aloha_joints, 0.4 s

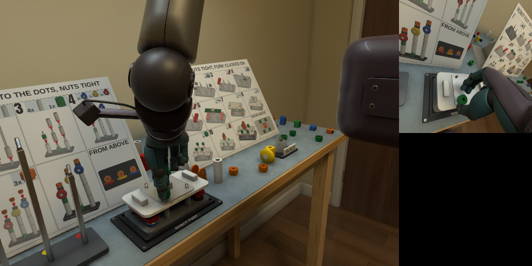R joints -16 58 24 117 74 -53 -19, 434 161 83, 1 1 -100, 84 -55 0, 28, tips 15 25 125, 23 68 126, 6 68 124, -10 40 66, -21 39 59. Torso joints 866. Base. Camera 52 398 329, 71 -63 -31, -68 -73 -6
[-0.271, 1.017, 0.420, 2.042, 1.288, -0.932, -0.327, 0.29, 0.015, 0.025, 0.125, 0.023, 0.068, 0.126, 0.006, 0.068, 0.124, -0.010, 0.040, 0.066, -0.021, 0.039, 0.059, 0.866, 0.000, 0.000, 0.000]

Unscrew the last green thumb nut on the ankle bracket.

[-0.290, 1.041, 0.437, 1.991, 1.437, -0.977, -0.310, 0.29, 0.015, 0.025, 0.125, 0.023, 0.068, 0.126, 0.006, 0.068, 0.125, -0.010, 0.040, 0.066, -0.021, 0.039, 0.059, 0.866, 0.000, 0.000, 0.000]
